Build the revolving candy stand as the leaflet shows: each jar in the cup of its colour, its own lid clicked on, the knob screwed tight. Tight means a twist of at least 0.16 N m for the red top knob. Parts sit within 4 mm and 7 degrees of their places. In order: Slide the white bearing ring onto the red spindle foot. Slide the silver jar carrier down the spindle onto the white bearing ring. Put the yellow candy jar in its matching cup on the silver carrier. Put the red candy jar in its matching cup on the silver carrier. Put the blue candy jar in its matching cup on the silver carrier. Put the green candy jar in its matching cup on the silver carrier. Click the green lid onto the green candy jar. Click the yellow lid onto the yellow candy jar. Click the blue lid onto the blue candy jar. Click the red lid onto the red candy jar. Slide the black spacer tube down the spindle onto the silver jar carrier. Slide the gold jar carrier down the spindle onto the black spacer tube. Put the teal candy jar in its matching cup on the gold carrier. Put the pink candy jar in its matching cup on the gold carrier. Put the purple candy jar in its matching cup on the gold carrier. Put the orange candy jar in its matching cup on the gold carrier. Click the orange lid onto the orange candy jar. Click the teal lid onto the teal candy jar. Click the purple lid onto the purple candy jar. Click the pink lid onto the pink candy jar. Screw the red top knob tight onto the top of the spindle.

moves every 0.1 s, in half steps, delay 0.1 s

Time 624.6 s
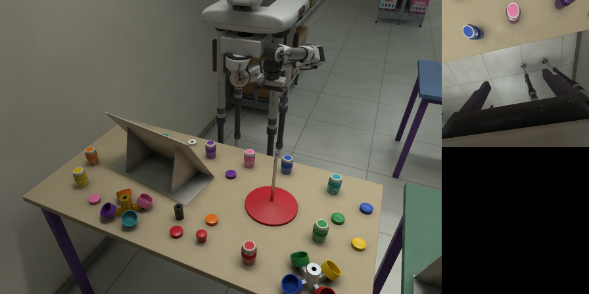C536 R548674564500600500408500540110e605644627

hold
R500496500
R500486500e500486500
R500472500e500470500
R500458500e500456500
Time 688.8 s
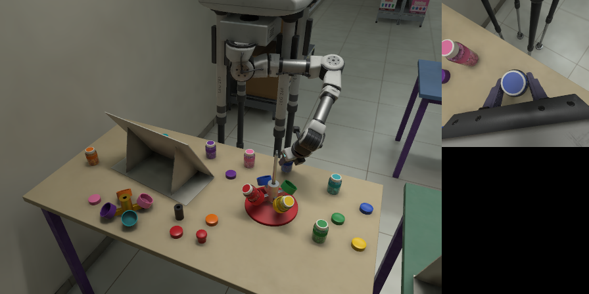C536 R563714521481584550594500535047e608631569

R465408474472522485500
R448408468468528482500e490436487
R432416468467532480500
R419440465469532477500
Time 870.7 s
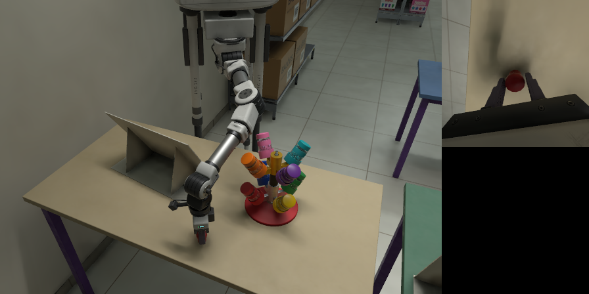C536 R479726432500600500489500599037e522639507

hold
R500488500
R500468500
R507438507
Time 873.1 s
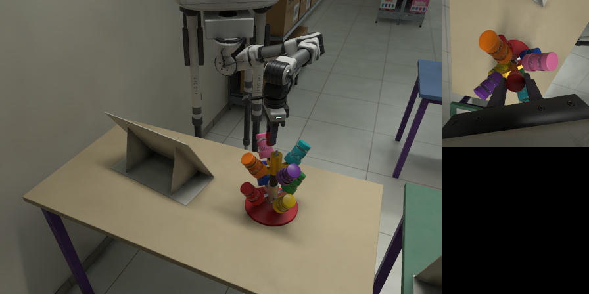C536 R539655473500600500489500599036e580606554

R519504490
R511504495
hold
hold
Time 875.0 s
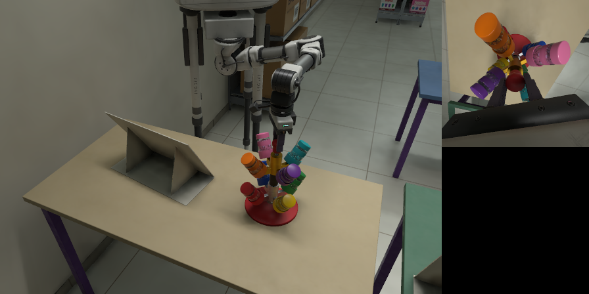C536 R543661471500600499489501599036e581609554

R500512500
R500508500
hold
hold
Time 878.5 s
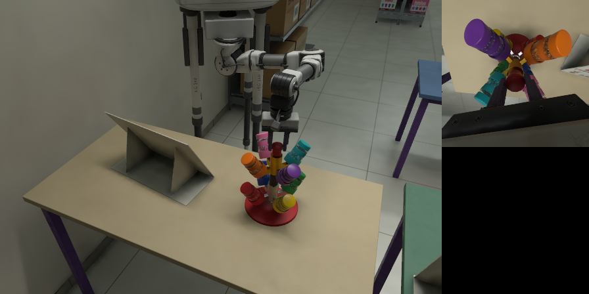C536 R543663471500600500401500511036e583620551

hold
R498502498500500500514
R498502500500500500509
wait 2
R500500498500492500500
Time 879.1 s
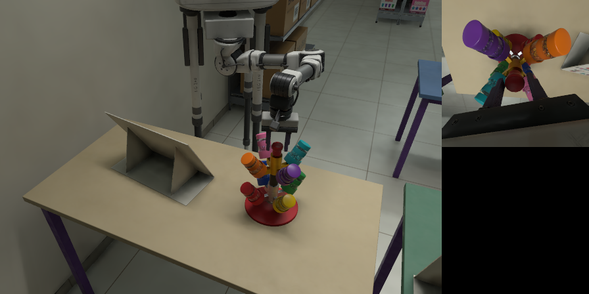C536 R543663471500600500401500511050e583620551

R500500498500454500500
R500500500500412500500e498480504
R500500502500388500500
R502498502500382500500
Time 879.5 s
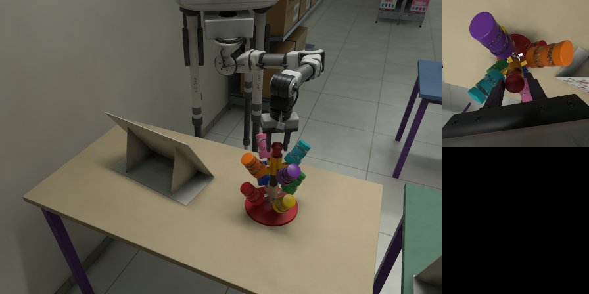C536 R543664471500600501402500481045e582619551

R500500500500382500500
R502500498500382500500
R500500500500382500500
R500498502500382500500
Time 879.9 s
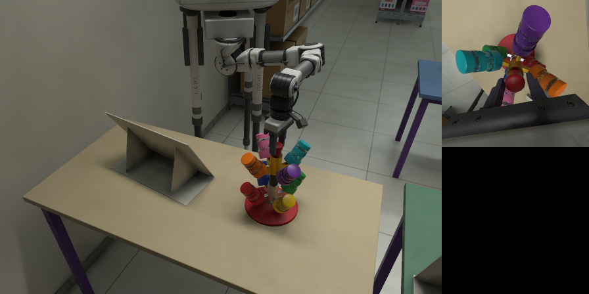C536 R543664471500600501456501410045e582613552

R500498500500382500500
R502500500500382500500
R502500500500382500500
R500500500500382500500
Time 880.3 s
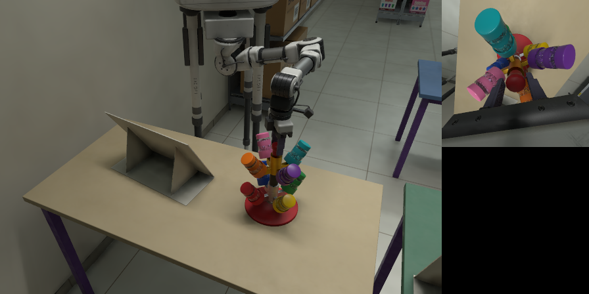C536 R543663471500600501527501404045e581609553

R500500500500382500500
R500500500500382500500e500498502
R500500500500382500500
R498500500500382500500e502504502
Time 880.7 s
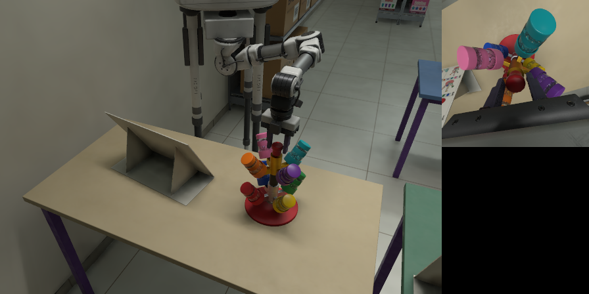C536 R543663471499600500593501464045e580606554

R500500500500382500500e502504502
R498500500500382500500
R500500500500382500500e500498500
R500500500500384498500e502504500
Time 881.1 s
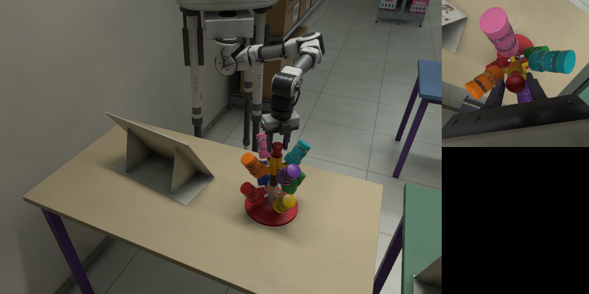C536 R543664471499600500594501535045e580606554

R500502500500382500500
R500500498500382500500e500504498
R500498500500382500500e500502498
R500500500500382500500
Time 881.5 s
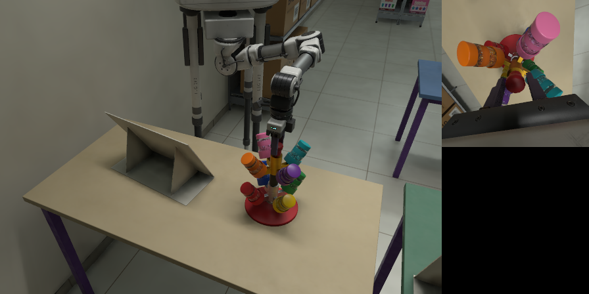C536 R543663471500600499537501593045e580605554

R502500500500382500500e500500500
R500500500500390500500e502506498
R500500500500428500500
R500500500
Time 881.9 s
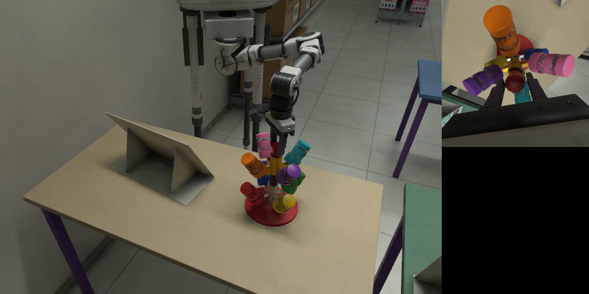C536 R543663471500600499459501591045e580606554

hold
hold
R500500500500500500481
hold
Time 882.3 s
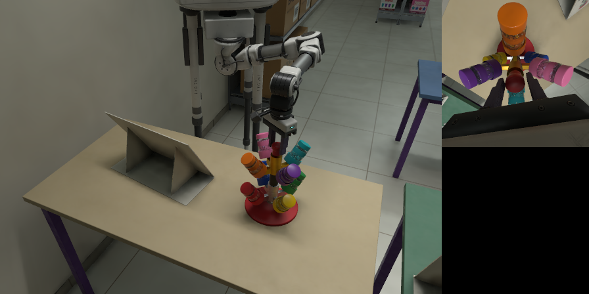C536 R543663471501600499447501585045e580605554

hold
hold
hold
hold
R500500502502508500500
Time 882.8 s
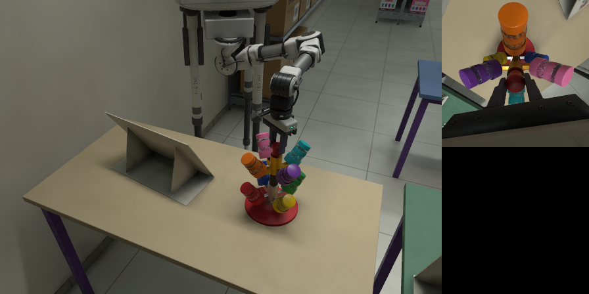C536 R543663471501600499447501585036e580605554

R500500502502546500500
R500502502500588500500
R498502502500612500500
R500502500502618500500
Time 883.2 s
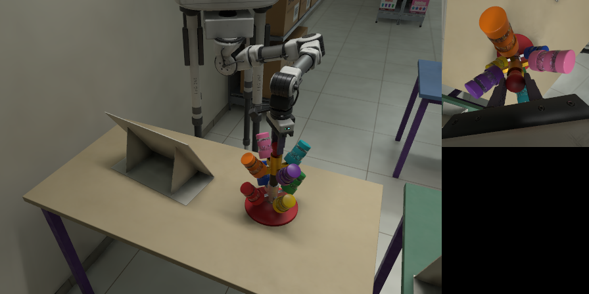C536 R543663471500600499484501599036e581607554

R500500500502620500500
R500500502500618500500e507532495
R498500502500618500500
R498500502502618500500
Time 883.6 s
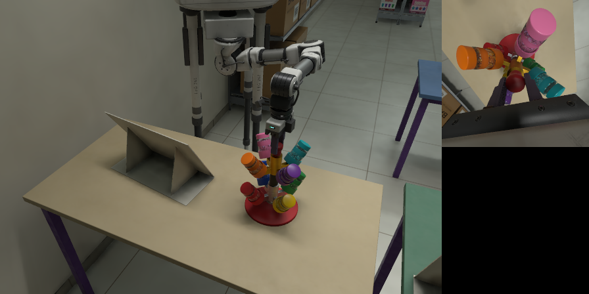C536 R543663471500600499570501572036e582614553

R498500500502618500500
R498500500502618500500
R500500500500618500500
R498500500500618500500
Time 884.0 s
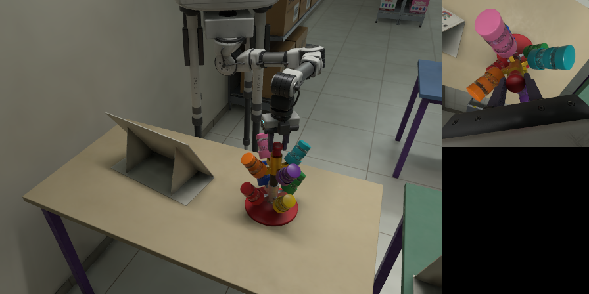C536 R543664471499600500600501507036e583617552

R498500500500618500500
R498500500500618500500
R498500500500618500500
R498500500500618500500e498492500
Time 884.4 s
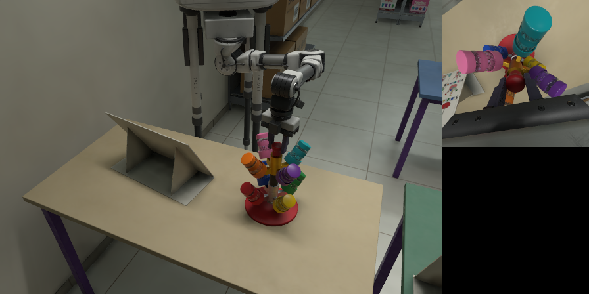C536 R543664471499600500566501425036e583621551

R498500502500618500500
R498500502500618500500
R498500502500618500500
R498500502500618500500e500496502
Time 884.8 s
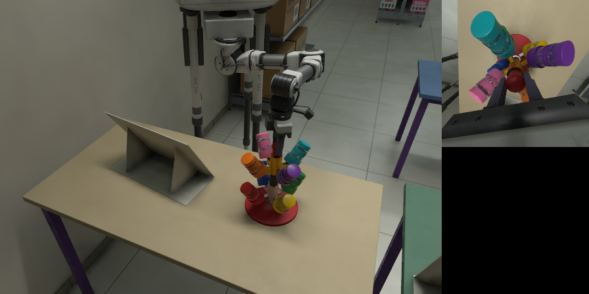C536 R543664471500600501499501400036e583620551

R498500502500618500500e498484502
R498500502500618500500
R498502502500618500500
R498502502500618500500
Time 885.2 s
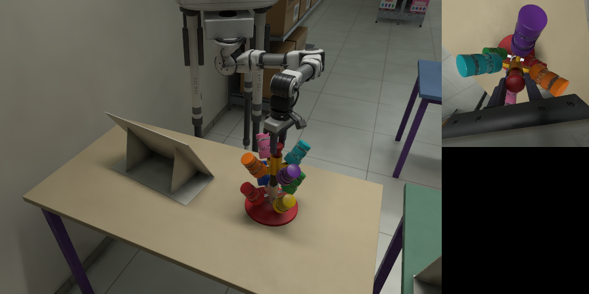C536 R543664471501600500426501433036e583619551

R498502502500618500500
R498502502502612500500
R498502502502574500500
hold
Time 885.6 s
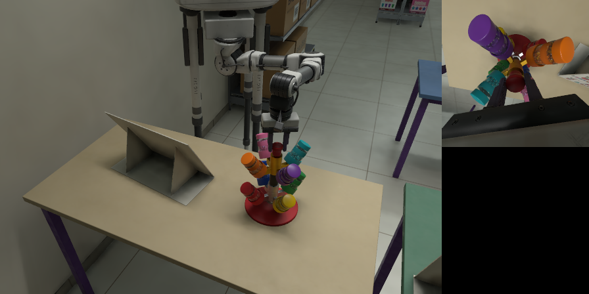C536 R543664471501600500400501508036e583623550

hold
hold
R500500500500500500500
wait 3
R500500500500500500514
R500500500500500500509
hold
hold
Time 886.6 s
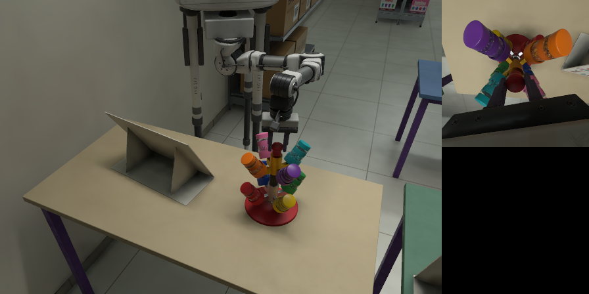C536 R543664471501600500401501511036e583623550

hold
hold
R500500500500482500500
R500500502500440500500
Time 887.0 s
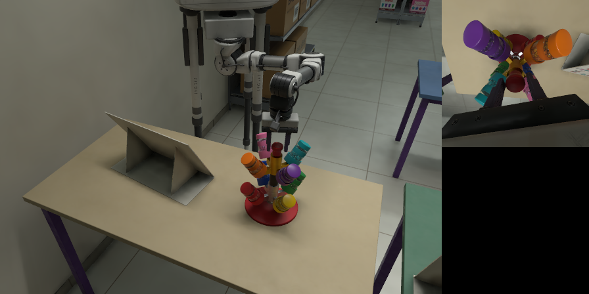C536 R543664471501600500401501511045e583623550

R500500502500402500500
R500500502500386500500
R500500500500382500500
R500500500500382500500
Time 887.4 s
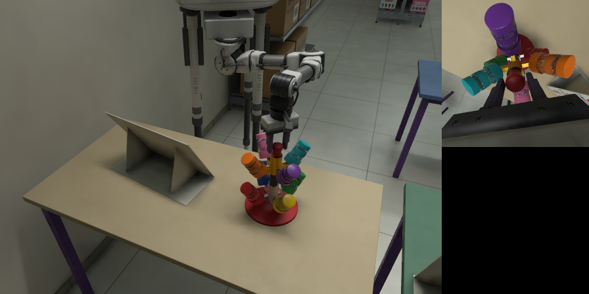C536 R543664471501600500410501456045e583621551

R500500500500382500500
R500500500500382500500
R498500500500382500500
R498500500500382500500
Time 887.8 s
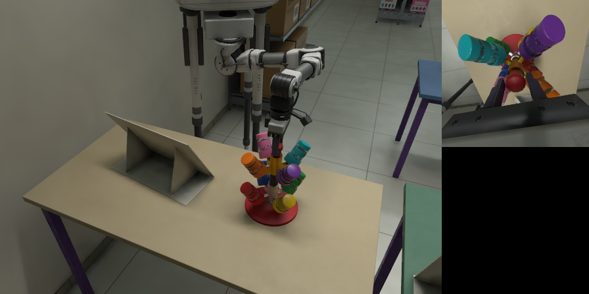C536 R543664471501600501472501404045e582617551

R500498498498384500500
R500500500498384500500
R500500500500382500500
R500500500500382500500
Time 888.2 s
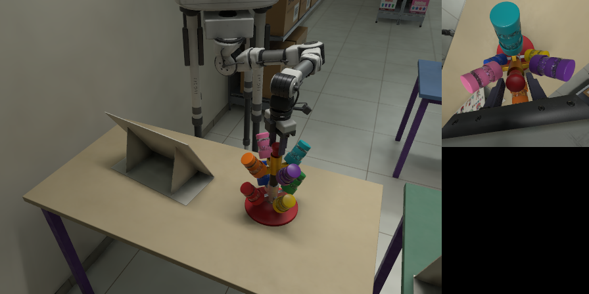C536 R543664471500600500551500414045e582613552

R500500500500382500500
R502500500498382500500
R502500500500382500500
R500498500500384500500
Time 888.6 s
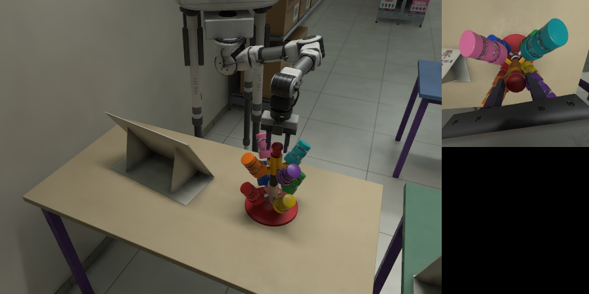C536 R543664471500600500598500480045e581608553

R498498500500384500500e500498502
R500500500500382500500e504508502
R502502500500382500500
R500500500500382500500e502504500
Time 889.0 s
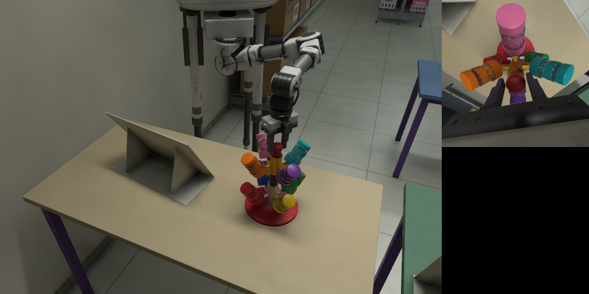C536 R543664471499600500575501567045e580605554

R498498500500382500500
R500502500500382500500e498498500
R502502498500382500500e500502498
R500500500500384500500
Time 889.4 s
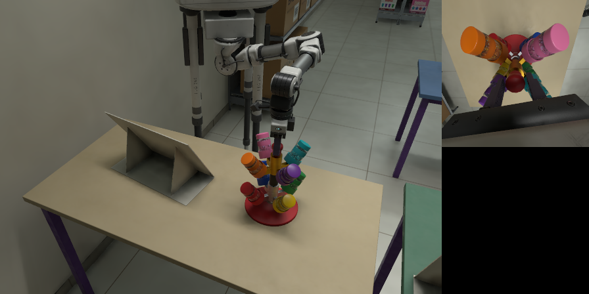C536 R543664471500600499502501600045e580606554

R500500500500400500500e496490500
R500500502500442500500
R500500500500480500500
hold
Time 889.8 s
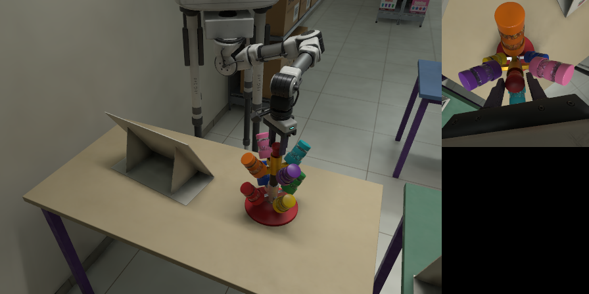C536 R543664471500600499449501586045e580604554

hold
R500500500500500500481
hold
hold
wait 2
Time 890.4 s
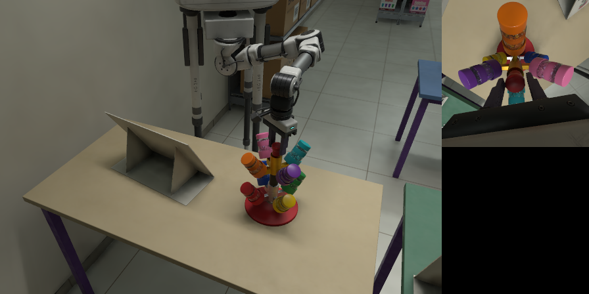C536 R543664471500600499448501585045e580604554

hold
R500500500500518500500
R500500500500560500500
R498500500500598500500
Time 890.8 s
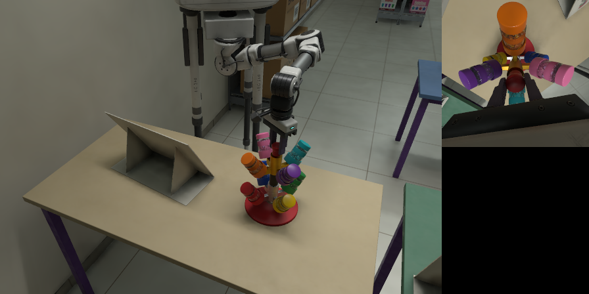C536 R543664471500600499451501587036e580604554

R498500500500614500500
R498500500500616500500
R498500502500618500500
R498500502500618500500
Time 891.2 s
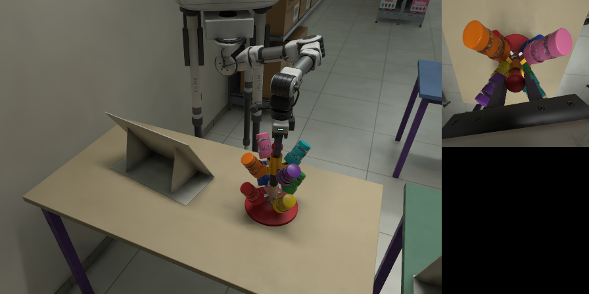C536 R543664471500600499532501595036e581610553

R498500502500618500500
R498500502500618500500
R498500502500618500500
R498500502500618500500e503526492
